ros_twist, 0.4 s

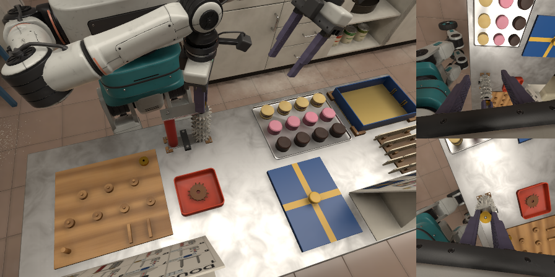R 355 99 1053, 0 0 -100, 83 -56 0, 25. L 355 331 1114, 4 -42 -91, 100 9 0, 72. Base. Camera 741 -61 1573, -46 22 -86, 40 92 2

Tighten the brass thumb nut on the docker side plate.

right_twist: {linear: {x: -0.002, y: 0.001, z: 0.000}, angular: {x: 0.01, y: 0.01, z: -2.20}}
right_gripper: {position: 0.000}
left_twist: {linear: {x: 0.000, y: 0.000, z: 0.000}, angular: {x: 0.00, y: 0.00, z: 0.00}}
left_gripper: {position: 0.072}
cmd_vel: {linear: {x: 0.000, y: 0.000}, angular: {z: 0.000}}
